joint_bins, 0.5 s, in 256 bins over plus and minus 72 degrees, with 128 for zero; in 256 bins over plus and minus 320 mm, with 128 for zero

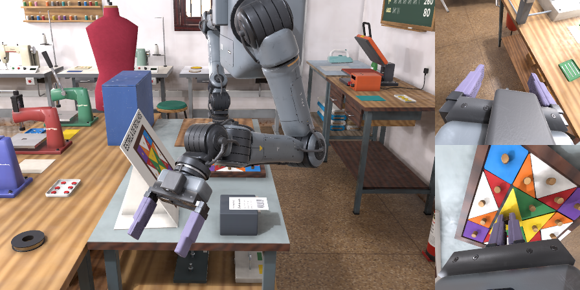R joints 10 87 -97 131 -3 -44 -25, 50 -359 903, 0 -1 -100, -89 -46 0, 11. L joints -24 -5 41 134 0 -64 16, 306 563 1096, 49 59 -64, 77 -64 0, 94. Torso joints 599. Base. Camera 293 1172 1489, -14 -93 -34, -99 15 0

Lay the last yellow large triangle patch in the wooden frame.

128 127 128 128 127 127 129 0 128 128 128 128 128 128 128 255 128 128 128 128
